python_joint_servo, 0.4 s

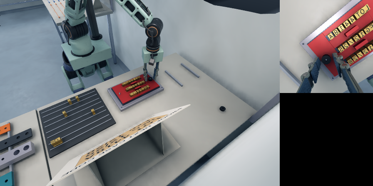R joints -15 28 20 104 -12 50 -117, 444 245 51, 0 0 -100, -39 -92 0, 39. Torso joints 313. Base. Camera 920 -140 618, -54 36 -76, 54 84 1
arm.servo_j([-0.260, 0.492, 0.343, 1.816, -0.205, 0.866, -2.042])
arm.gripper.move(0.039)
torso.move(0.313)
base.move(0.000, 0.000, 0.000)

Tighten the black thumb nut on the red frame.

arm.servo_j([-0.253, 0.494, 0.352, 1.816, -0.212, 0.868, -2.082])
arm.gripper.move(0.000)
